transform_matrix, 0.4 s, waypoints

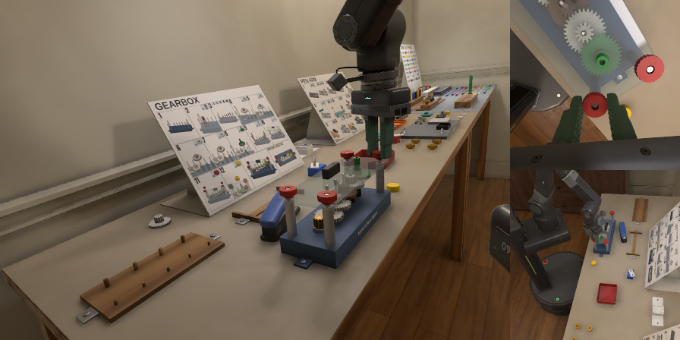R 279 -299 118, 0 0 -100, 45 -89 0, 27. Base. Camera 437 336 287, 14 -95 -28, -99 -11 -12
matrix: 0.895 0.447 0.002 0.279 0.447 -0.895 0.003 -0.299 0.003 -0.002 -1.000 0.118; gripper: 0.027
base: 0.000 0.000 0.000

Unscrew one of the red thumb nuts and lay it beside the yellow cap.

matrix: 0.139 0.990 0.000 0.279 0.990 -0.139 0.002 -0.299 0.002 -0.001 -1.000 0.119; gripper: 0.016
